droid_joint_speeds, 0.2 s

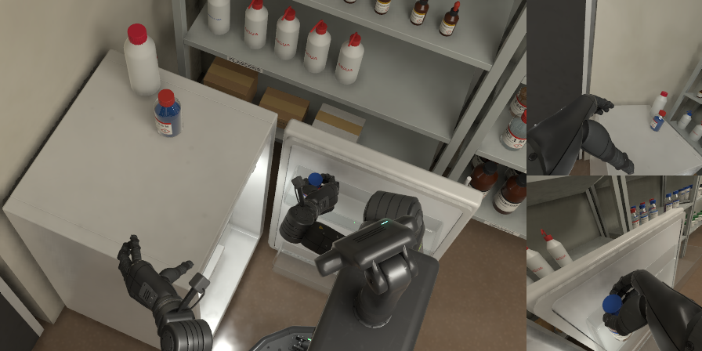R joints -20 1 7 117 -57 -94 151, 226 -457 771, 47 -63 -62, -81 -59 0, 33, tips 15 23 124, 21 70 125, 4 72 125, -13 67 121, -27 68 109. L joints 55 27 -27 137 46 -89 85, 409 32 1170, 17 -76 -62, -98 -7 -19, 96, tips 15 12 123, 21 -106 124, 4 -106 125, -13 -107 122, -28 -104 102. Torso joints 303. Camera 89 436 2445, 14 -45 -88, -92 -39 5

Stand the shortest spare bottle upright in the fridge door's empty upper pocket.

[0.01, 0.00, 0.00, -0.01, 0.00, 0.00, 0.01, 0.81, -0.004, -0.061, 0.023, 0.004, 0.034, 0.007, 0.000, 0.019, 0.004, 0.000, 0.000, 0.000, 0.000, 0.000, 0.000, 0.00, 0.00, 0.00, 0.00, 0.00, 0.00, 0.00, 0.00, 0.000, 0.000, 0.000, 0.000, 0.000, 0.000, 0.000, 0.000, 0.000, 0.000, 0.000, 0.000, 0.000, 0.000, 0.000, 0.000]
